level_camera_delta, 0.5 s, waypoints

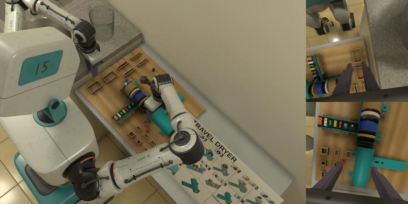R 105 1185 559, 0 100 0, 72 0 70, 82. L -182 1123 726, 0 100 0, -64 0 77, 28. Base. Camera 1279, 7 89 46, 100 -7 0

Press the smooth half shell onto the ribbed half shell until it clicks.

R533525502500501500500 L500500500500500501500 B500500500
